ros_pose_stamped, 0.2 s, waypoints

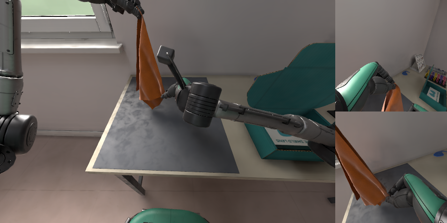R 509 32 132, 39 63 -67, 85 -53 0, 0, tips 15 38 126, 17 51 126, 6 45 63, -10 43 56, -22 41 51. L 560 100 349, -13 -78 -61, -87 39 -31, 0, tips 13 -43 125, 17 -51 126, 7 -45 63, -10 -43 56, -22 -41 51. Base. Head 3 34. Camera 191 5 394, 67 5 -74, 6 -100 -1
right_pose: {position: {x: 0.5092, y: 0.0325, z: 0.1320}, orientation: {x: -0.800, y: -0.444, z: -0.354, w: 0.195}}
right_gripper: {position: 0.0000}
right_thumb: {thumb_x: 0.0147, thumb_y: 0.0381, thumb_z: 0.1257}
right_index: {index_x: 0.0168, index_y: 0.0510, index_z: 0.1255}
right_middle: {middle_x: 0.0063, middle_y: 0.0446, middle_z: 0.0628}
right_ring: {ring_x: -0.0100, ring_y: 0.0428, ring_z: 0.0557}
right_little: {little_x: -0.0217, little_y: 0.0415, little_z: 0.0506}
left_pose: {position: {x: 0.5601, y: 0.1004, z: 0.3495}, orientation: {x: 0.432, y: -0.788, z: 0.345, w: 0.272}}
left_gripper: {position: 0.0000}
left_thumb: {thumb_x: 0.0134, thumb_y: -0.0429, thumb_z: 0.1252}
left_index: {index_x: 0.0166, index_y: -0.0514, index_z: 0.1256}
left_middle: {middle_x: 0.0065, middle_y: -0.0448, middle_z: 0.0630}
left_ring: {ring_x: -0.0101, ring_y: -0.0426, ring_z: 0.0561}
left_little: {little_x: -0.0216, little_y: -0.0414, little_z: 0.0511}
base: {forward: 0.0000, left: 0.0000, turn_left: 0.000}
head: {pan: 0.058, tilt: 0.594}

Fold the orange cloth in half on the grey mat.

right_pose: {position: {x: 0.5083, y: 0.0327, z: 0.1319}, orientation: {x: -0.798, y: -0.448, z: -0.351, w: 0.198}}
right_thumb: {thumb_x: 0.0177, thumb_y: 0.0693, thumb_z: 0.1119}
right_index: {index_x: 0.0216, index_y: 0.0235, index_z: 0.1115}
right_middle: {middle_x: 0.0063, middle_y: 0.0444, middle_z: 0.0629}
right_ring: {ring_x: -0.0096, ring_y: 0.0411, ring_z: 0.0575}
right_little: {little_x: -0.0213, little_y: 0.0415, little_z: 0.0507}
left_pose: {position: {x: 0.5593, y: 0.1007, z: 0.3498}, orientation: {x: 0.437, y: -0.787, z: 0.341, w: 0.272}}
left_thumb: {thumb_x: 0.0186, thumb_y: -0.0714, thumb_z: 0.1129}
left_index: {index_x: 0.0225, index_y: -0.0231, index_z: 0.1113}
left_middle: {middle_x: 0.0065, middle_y: -0.0449, middle_z: 0.0630}
left_ring: {ring_x: -0.0103, ring_y: -0.0428, ring_z: 0.0559}
left_little: {little_x: -0.0209, little_y: -0.0406, little_z: 0.0517}
base: {forward: 0.0004, left: 0.0000, turn_left: 0.000}
head: {pan: 0.060, tilt: 0.593}
